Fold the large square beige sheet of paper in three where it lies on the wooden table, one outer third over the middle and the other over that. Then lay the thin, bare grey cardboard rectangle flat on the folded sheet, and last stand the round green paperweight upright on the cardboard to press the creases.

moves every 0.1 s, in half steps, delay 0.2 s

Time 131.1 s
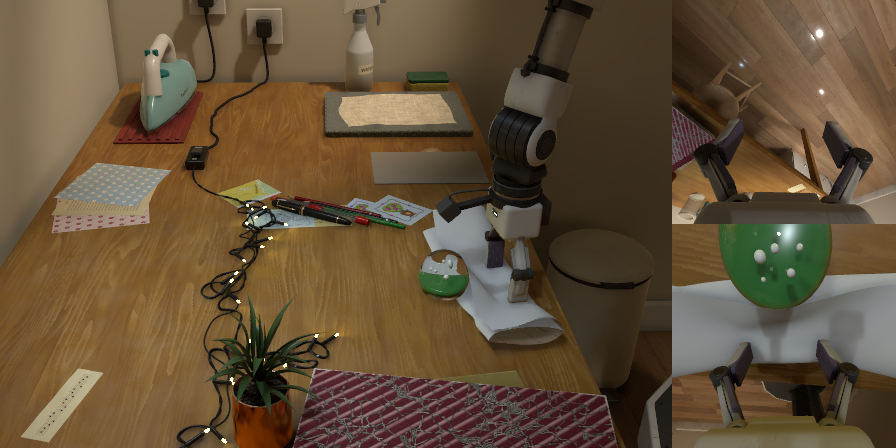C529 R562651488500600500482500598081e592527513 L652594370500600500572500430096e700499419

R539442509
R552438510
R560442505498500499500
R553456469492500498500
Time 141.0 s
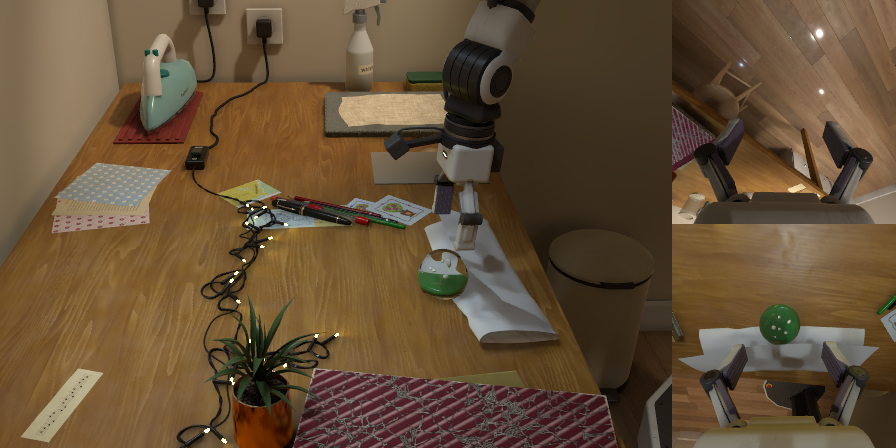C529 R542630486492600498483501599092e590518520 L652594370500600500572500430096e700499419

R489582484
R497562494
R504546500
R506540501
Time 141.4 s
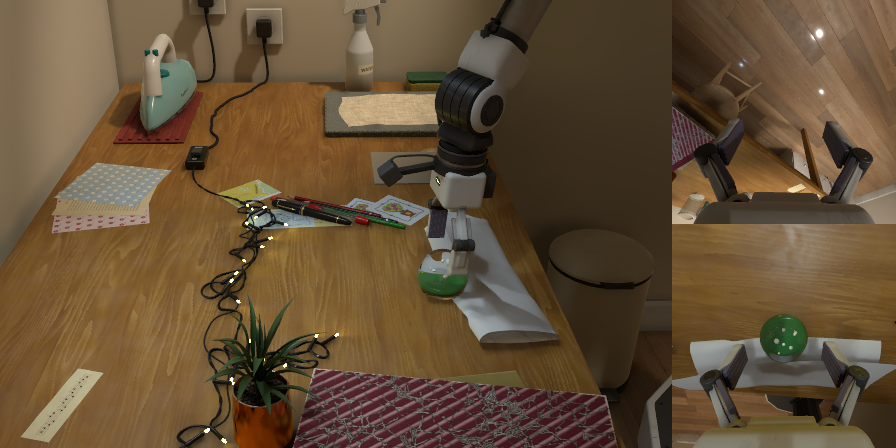C529 R539642484493600499483500599092e589531516 L651594369500600500572500430096e700499419

R504526500
hold
hold
R503498502501500503460
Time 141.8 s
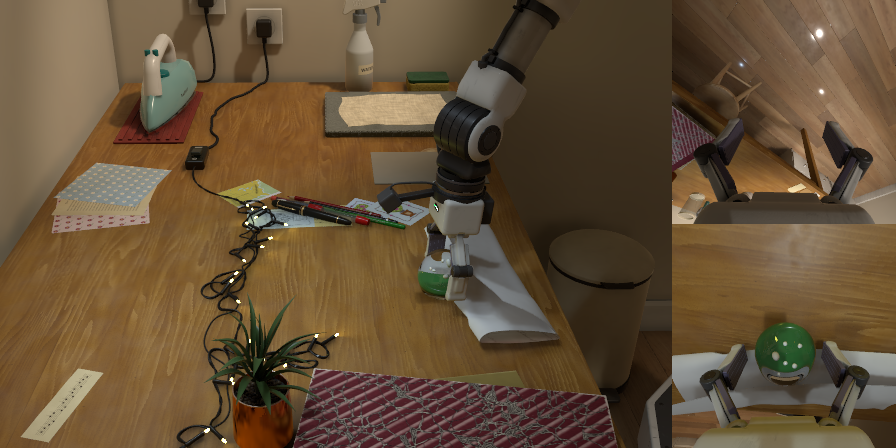C529 R540649484492600498483500599092e589537515 L652594370500600500572500430096e700499419

R503496502502500501460
R503496502500500500460
R502496501500500500472
hold
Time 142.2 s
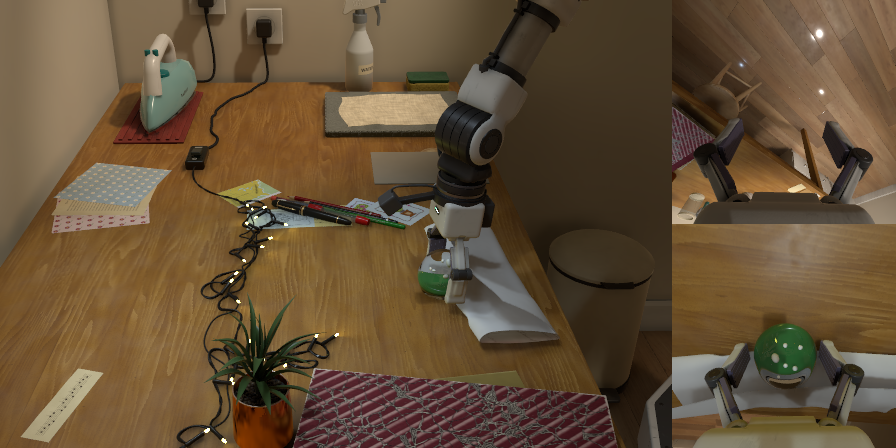C529 R540649484492600499483500599069e590536515 L652594370500600500572500430096e700499419

R502498501
hold
hold
hold
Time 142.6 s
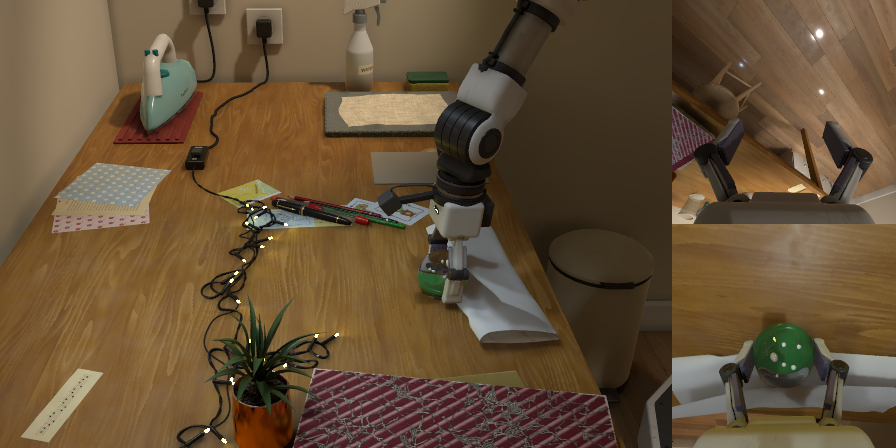C529 R540649484492600499483500599069e590536515 L652594370500600500572500430096e700499419

hold
R497484501
R490468501
R474436508499504502500
R466410522500508500500
R472402551500512500500
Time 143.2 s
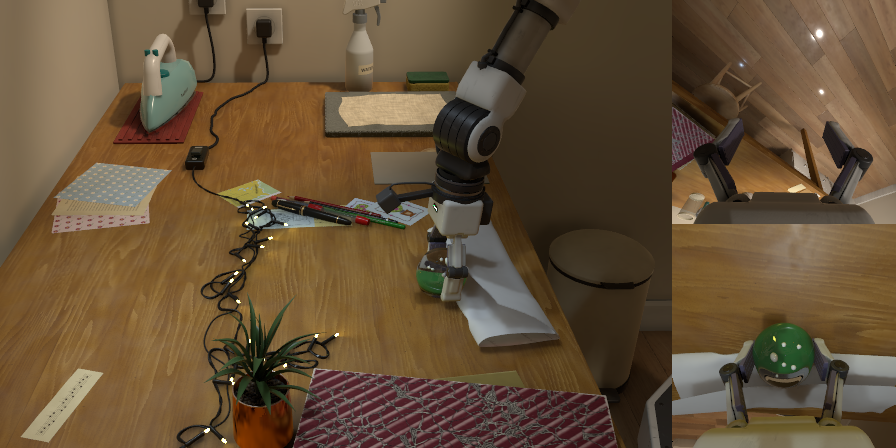C529 R538646484492600499483500599069e589533517 L651594369500600500572500430096e700499419

R490414580500514500500
R513444600500518500500
R530468603501520498500
R540486605503520499500
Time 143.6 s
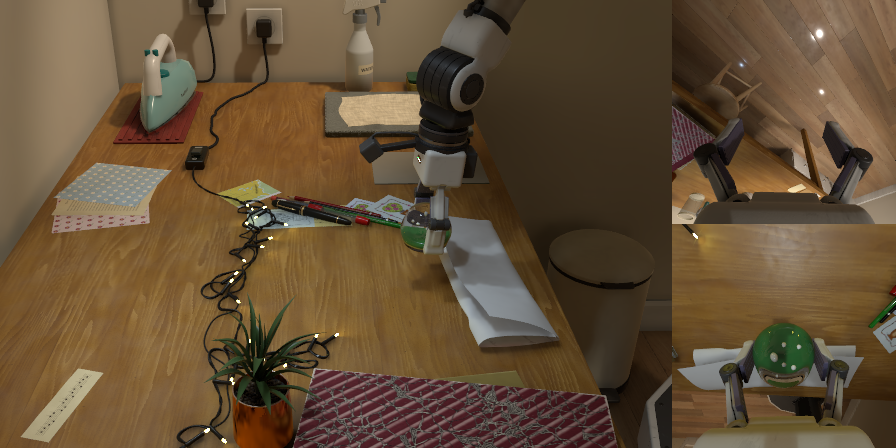C529 R534630494491600498491501600069e586518529 L652594370500600500572500430096e700498419

R541490603503520499500
R544490603503520499500
R544490603503520499500
R544490603502520501500
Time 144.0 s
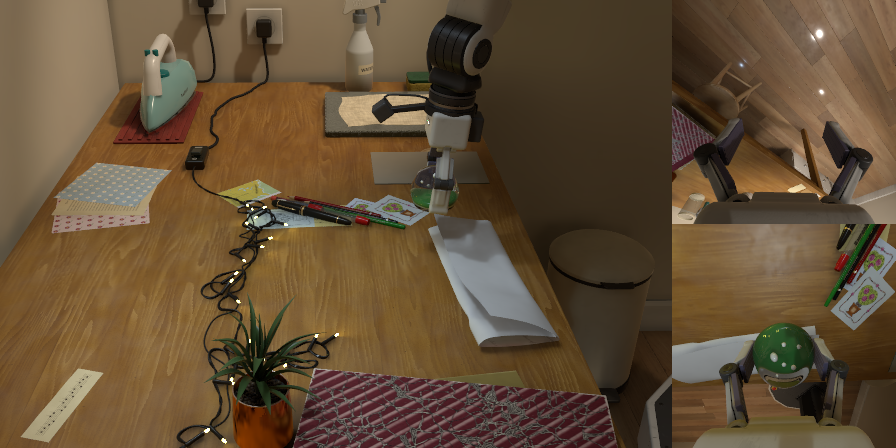C529 R540628513491600500504501600069e583509546 L652594370500600500572500430096e700499419

R545494605502520501500
R544510603501520498500
R544530603501518498500
R543544600503516499500
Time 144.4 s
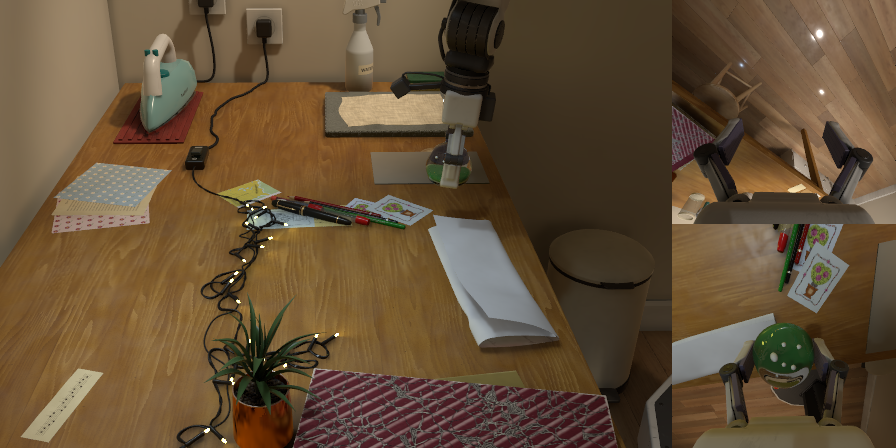C529 R548627532491600501517501599069e582507569 L652594370500600500572500430096e700499419

R542550594502514501500
R534564576502510501500
R524574554
R513568529503502499500
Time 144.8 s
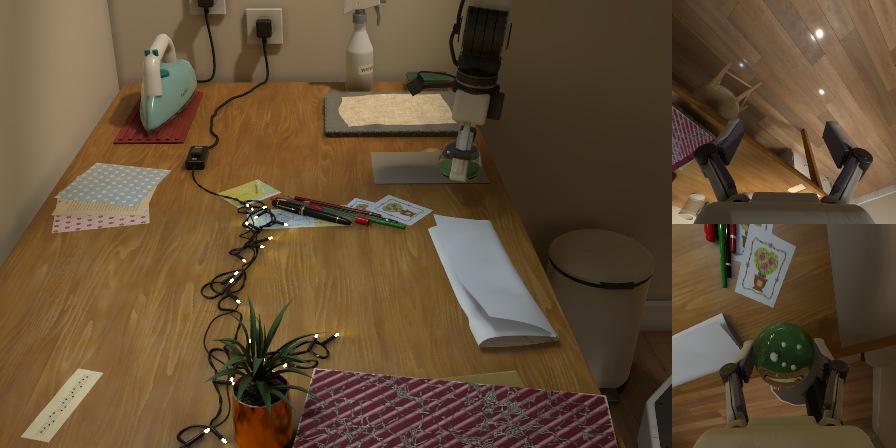C529 R555636550492600501527501596069e581517589 L651594370500600500572500430096e700499419

R507544511
R504518500
hold
hold
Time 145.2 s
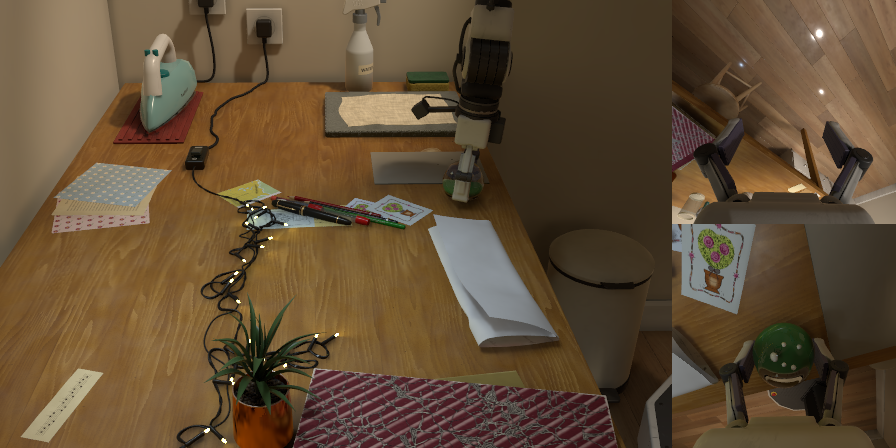C529 R557648555492600502528500596069e579523584 L651594369500600500572500430096e700499419

hold
R503496502
R503498499500500500523
hold
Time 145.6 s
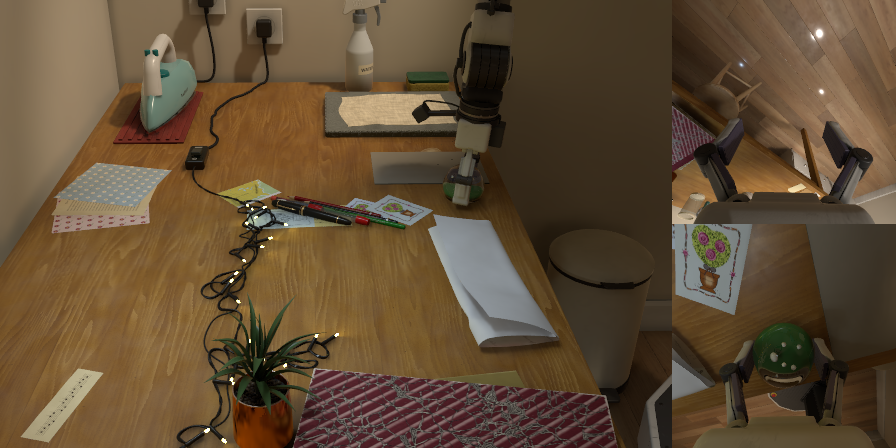C529 R557648555492600502528500596069e579523584 L651594370500600500572500430096e700499419

R504496500
hold
hold
hold
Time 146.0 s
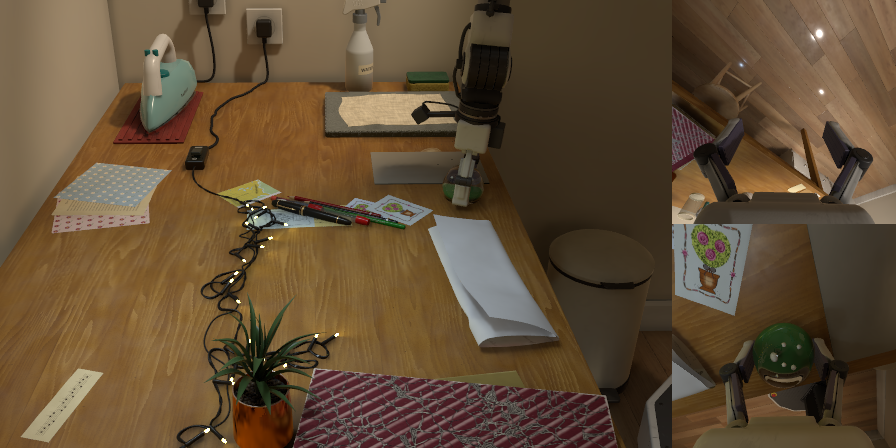C529 R557649555492600502528500596069e579523583 L652594370500600500572500430096e700499419

hold
hold
R503480502
R503450502
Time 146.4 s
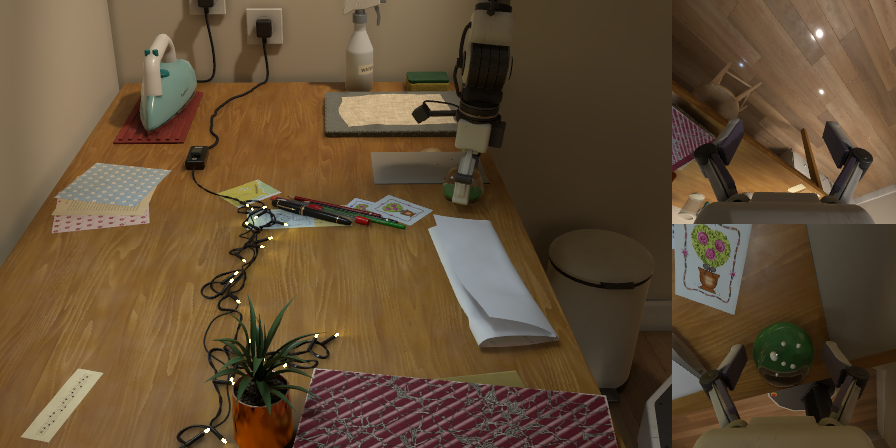C529 R557649555492600502528500596092e579523584 L652594370500600500572500430096e700499419

R503422495
R506412482500498500500
R507424457501492498497
R511450425500486493500
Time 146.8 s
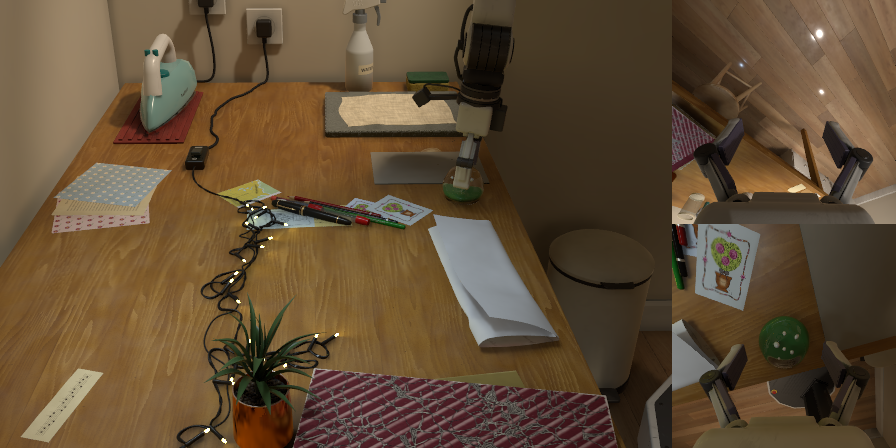C529 R557637554492600502528501596092e582519594 L652594370500600500572500430096e700499419

R514472401500482488495
R515482388498482487500
R515490388497482489500
R518500390497480494500
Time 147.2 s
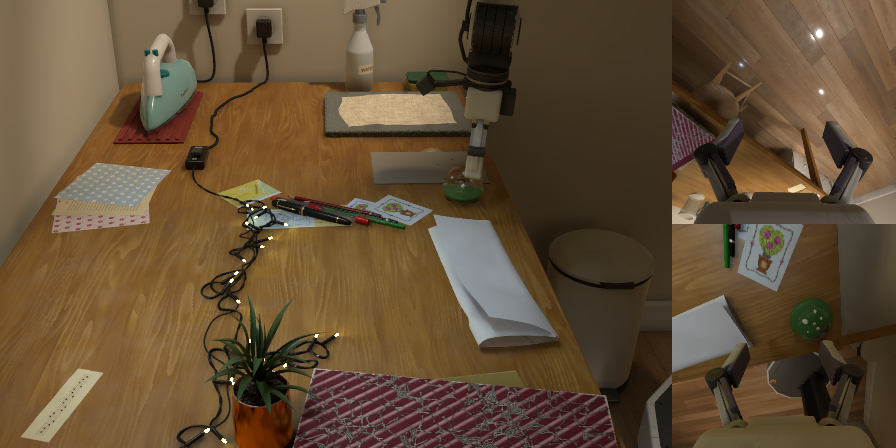C529 R559630535498600502517499599086e581508573 L651594369500600500572500430096e700499419

R520510391497480498497
R519516388497480501500
R519518388497480501500
R520518387497480501500
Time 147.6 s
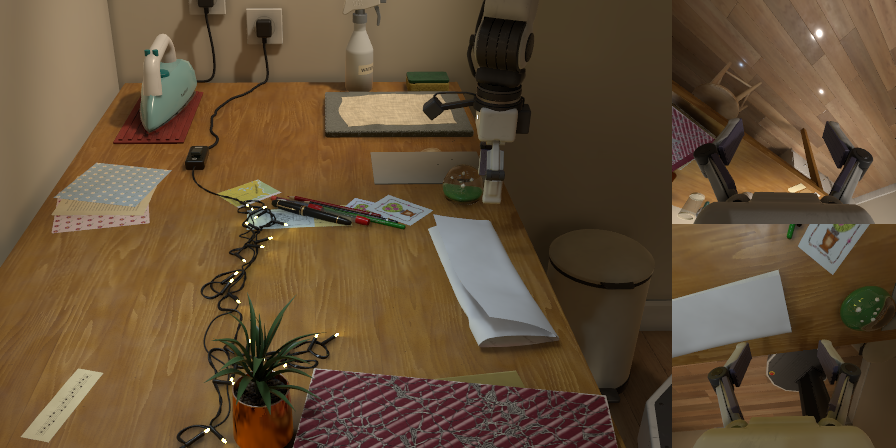C529 R561632517500600501506499600083e584507544 L652594370500600500572500430096e700499419

R520516387496480500497
R518516387497480498500
R516512410497482498500
R510506448
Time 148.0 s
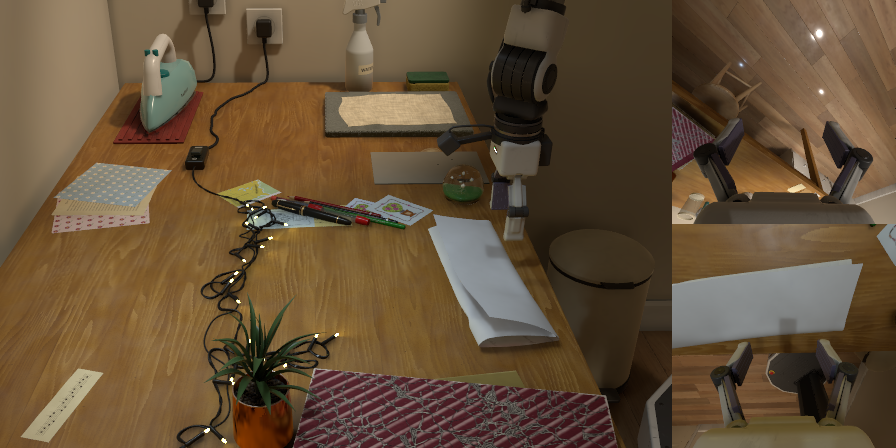C529 R564635496500600501493499600080e592511522 L652594369500600500572500430096e700499419

R506502482
R503498499497500501500
hold
hold
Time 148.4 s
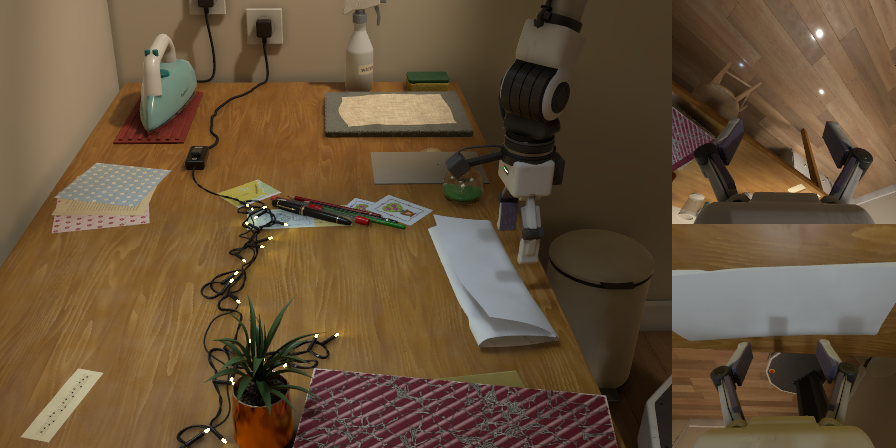C529 R565636489500600500488500599080e594513516 L652594370500600500572500430096e700499419

hold
hold
R500498500
R499498502
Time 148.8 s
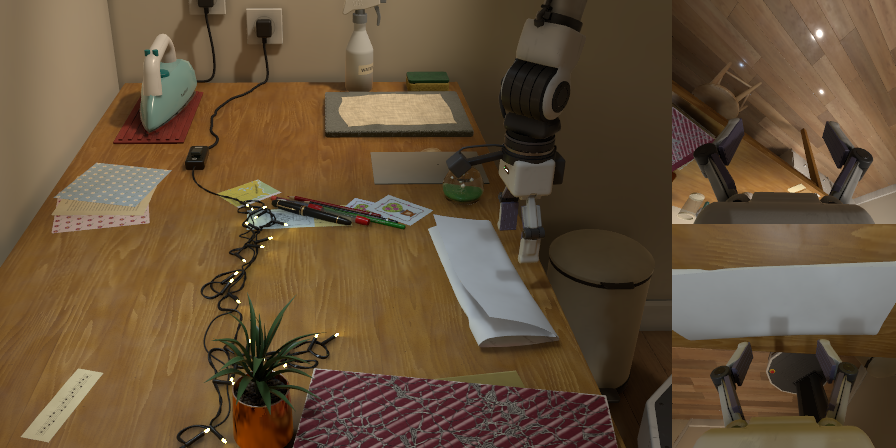C529 R565636489500600500488500599080e594513516 L652594369500600500572500430096e700499419

hold
hold
hold
R493532496
R483564493
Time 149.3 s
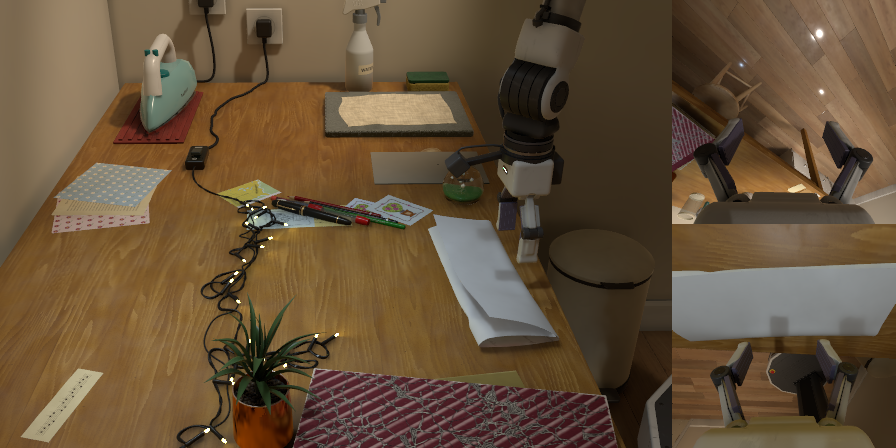C529 R565636489500600500488500599080e594513516 L652594370500600500572500430096e700499419

R483574493
R486558496
R494540499
R499530502499502502500
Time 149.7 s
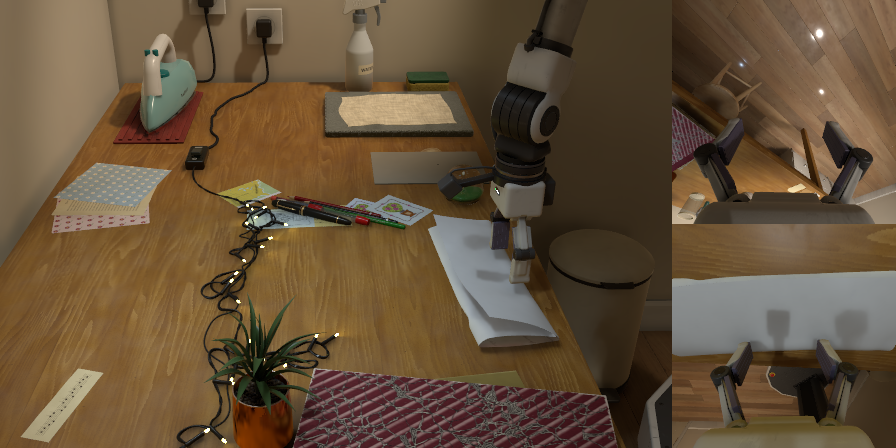C529 R562647488501600500488500599080e592525514 L652594369500600500572500430096e700499419

R499516497499516502500
R497506494499532502500
R494504490500542500500
R493504489500546500500
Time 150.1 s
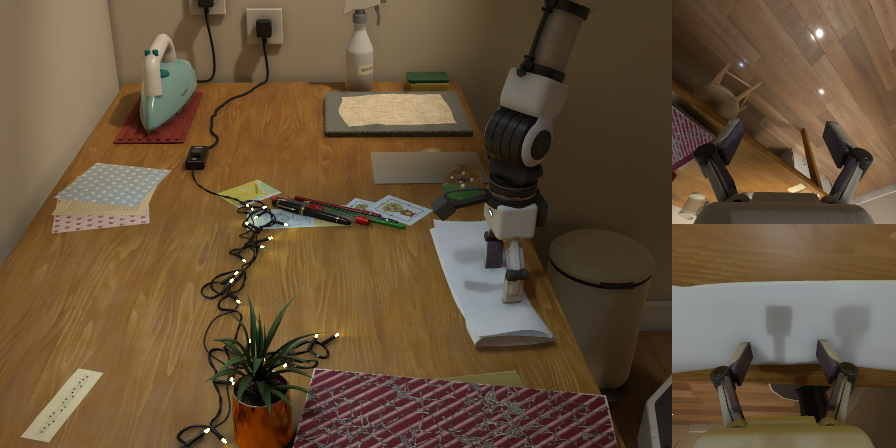C529 R561651487500600500497500600081e592529513 L652594370500600500572500430096e700499419

R493504489500546500500
R493502489499546502500
R493502489500544500500
R491502488500544500500
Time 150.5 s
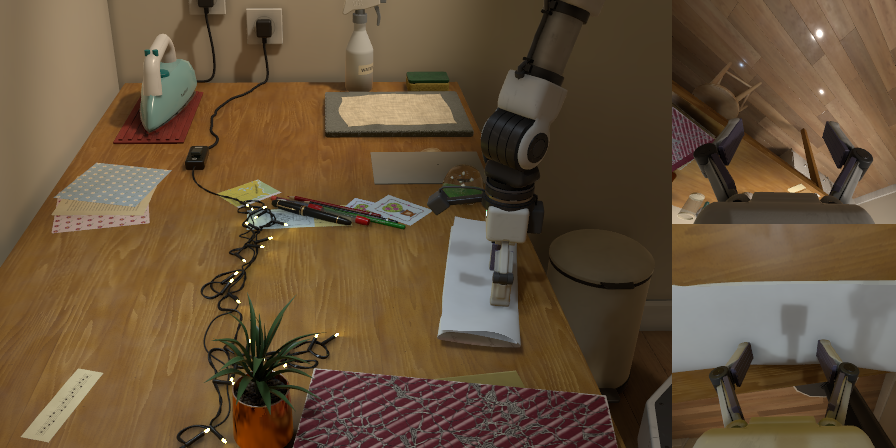C529 R559651485500600500523500597081e592530512 L652594370500600500572500430096e700499419

R491504488500544500500
R492504490499546502500
R492502490499546502500
R490502489499546502500
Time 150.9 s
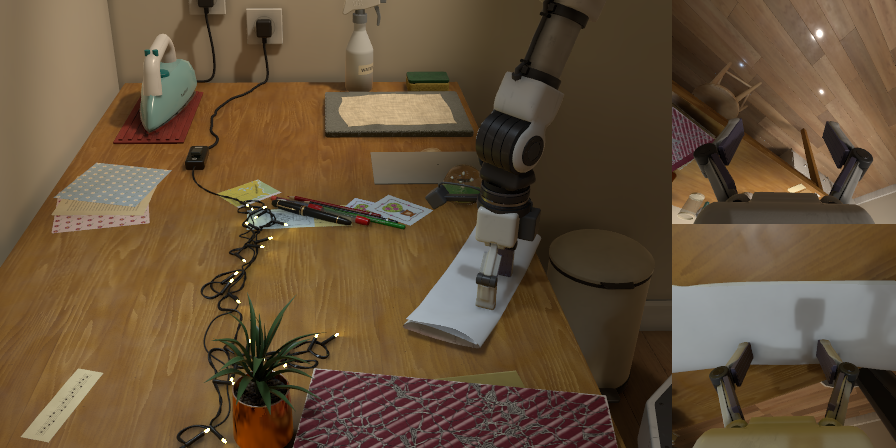C529 R557651483500600500549500587081e593532511 L652594370500600500572500430096e700499419

R490504489500544500500
R489504491500546500500
R486502492500546500500
R482502494498544499500
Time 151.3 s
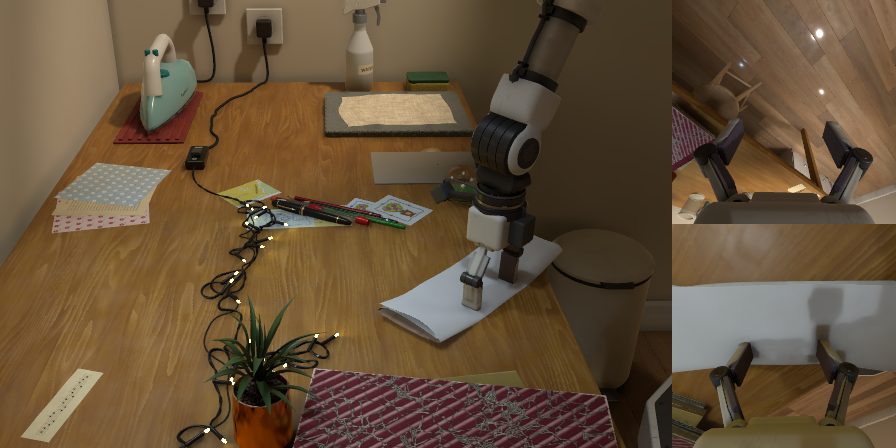C529 R555651481500600500572500570081e593534511 L652594370500600500572500430096e700499419

R488502497498530499500
hold
hold
hold
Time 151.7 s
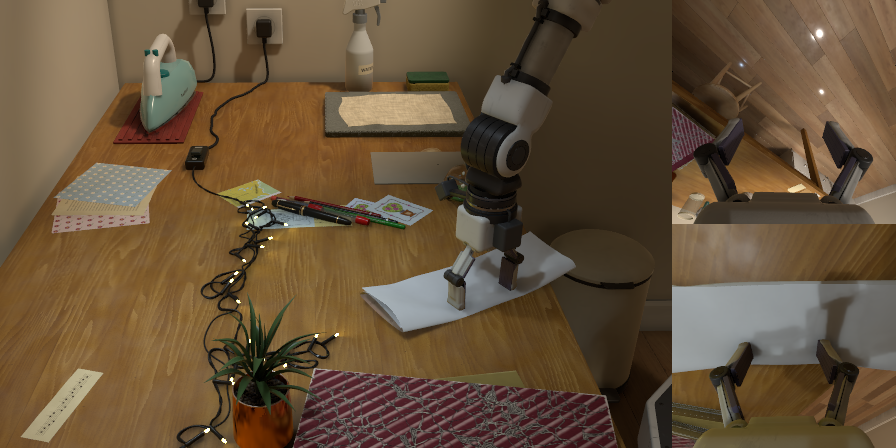C529 R552651480501600499586500551081e592536511 L652594370500600500572500430096e700499419

R493502500499516502500
R484502500500532500500
R479502499498544499500
R479502499498544499500
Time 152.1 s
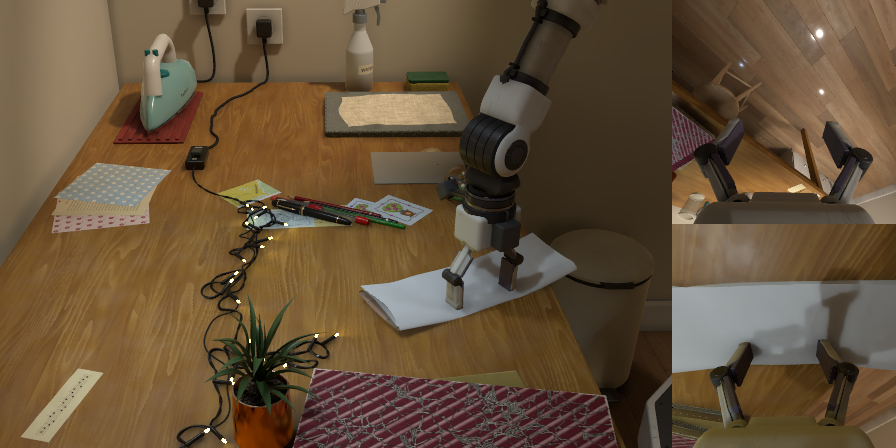C529 R551651480501600499590500543081e592537511 L652594370500600500572500430096e700499419

R478502501497546501500
R478502501497546501500
R478502501497546501500
R478502501497544501500
